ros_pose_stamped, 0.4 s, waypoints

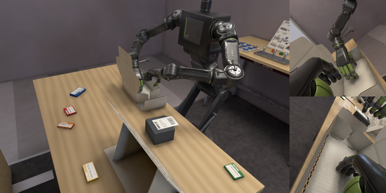R 440 -92 17, 2 1 -100, 24 97 1, 70, tips 15 3 124, 21 88 125, 4 88 125, -13 90 122, -28 91 108. L 447 94 150, 4 -37 -93, -7 93 -37, 37, tips 15 -21 124, 21 -72 126, 4 -74 125, -12 -74 122, -27 -75 109. Base. Camera 1045 998 729, -44 -72 -53, -87 50 3
right_pose: {position: {x: 0.4399, y: -0.0916, z: 0.0166}, orientation: {x: 0.120, y: 0.993, z: 0.004, w: 0.008}}
right_gripper: {position: 0.0699}
right_thumb: {thumb_x: 0.0145, thumb_y: 0.0034, thumb_z: 0.1238}
right_index: {index_x: 0.0209, index_y: 0.0884, index_z: 0.1252}
right_middle: {middle_x: 0.0042, middle_y: 0.0881, middle_z: 0.1249}
right_ring: {ring_x: -0.0126, ring_y: 0.0899, ring_z: 0.1217}
right_little: {little_x: -0.0278, little_y: 0.0915, little_z: 0.1084}
left_pose: {position: {x: 0.4473, y: 0.0939, z: 0.1500}, orientation: {x: -0.040, y: 0.981, z: -0.187, w: 0.013}}
left_gripper: {position: 0.0366}
left_thumb: {thumb_x: 0.0148, thumb_y: -0.0214, thumb_z: 0.1244}
left_index: {index_x: 0.0206, index_y: -0.0721, index_z: 0.1256}
left_middle: {middle_x: 0.0043, middle_y: -0.0737, middle_z: 0.1253}
left_ring: {ring_x: -0.0123, ring_y: -0.0736, ring_z: 0.1217}
left_little: {little_x: -0.0274, little_y: -0.0749, little_z: 0.1090}
base: {forward: 0.0000, left: 0.0000, turn_left: 0.000}

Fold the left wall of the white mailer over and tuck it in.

right_pose: {position: {x: 0.4361, y: -0.0955, z: -0.0001}, orientation: {x: 0.112, y: 0.994, z: 0.008, w: 0.001}}
right_gripper: {position: 0.0678}
right_thumb: {thumb_x: 0.0146, thumb_y: 0.0057, thumb_z: 0.1244}
right_index: {index_x: 0.0210, index_y: 0.0884, index_z: 0.1252}
right_middle: {middle_x: 0.0040, middle_y: 0.0876, middle_z: 0.1258}
right_ring: {ring_x: -0.0125, ring_y: 0.0895, ring_z: 0.1212}
right_little: {little_x: -0.0275, little_y: 0.0910, little_z: 0.1082}
left_pose: {position: {x: 0.4502, y: 0.1286, z: 0.1425}, orientation: {x: -0.016, y: 0.992, z: -0.124, w: 0.005}}
left_gripper: {position: 0.0230}
left_thumb: {thumb_x: 0.0157, thumb_y: -0.0275, thumb_z: 0.1236}
left_index: {index_x: 0.0206, index_y: -0.0676, index_z: 0.1250}
left_middle: {middle_x: 0.0043, middle_y: -0.0714, middle_z: 0.1247}
left_ring: {ring_x: -0.0123, ring_y: -0.0720, ring_z: 0.1217}
left_little: {little_x: -0.0275, little_y: -0.0735, little_z: 0.1090}
base: {forward: 0.0000, left: 0.0001, turn_left: 0.000}
